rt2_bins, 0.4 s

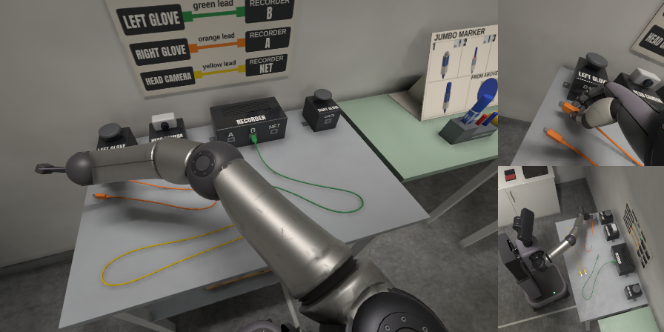R 656 158 64, 22 40 -89, 87 -49 0, 4, tips 13 32 104, 20 48 105, 4 48 104, -8 35 47. Base. Head -26 50. Camera 121 -35 569, 58 -29 -76, -44 -90 0

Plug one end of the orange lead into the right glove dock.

0 128 128 129 128 128 128 255 127 127 129 128 128 128 128 128 128 128 128 128 128 128 128 128 128
